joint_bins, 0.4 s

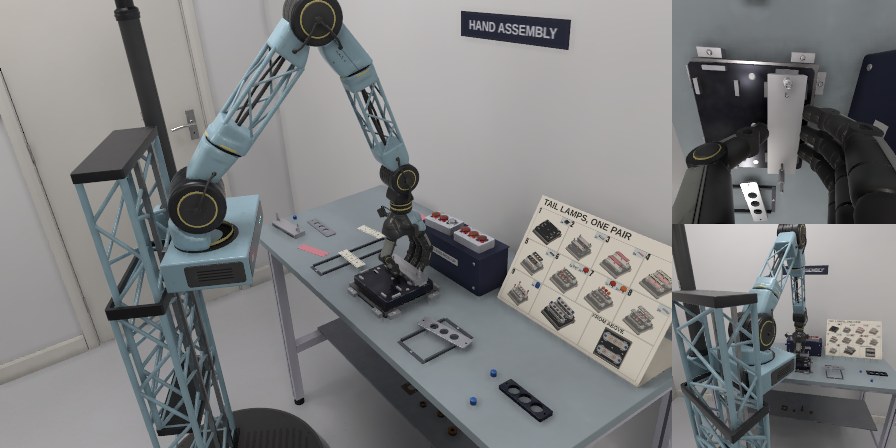R joints -10 36 4 126 -7 18 -9, 564 118 71, 1 0 -100, 88 48 1, 39, tips 0 -32 175, 30 30 178, 0 30 178, -30 30 178. Torso joints 603. Base. Camera 405 -1268 936, -1 89 -46, 99 -4 -10

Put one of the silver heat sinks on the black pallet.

128 129 128 128 128 127 128 40 128 128 128 128 128 128 128 128 128 128 128 128 128 128 128 128
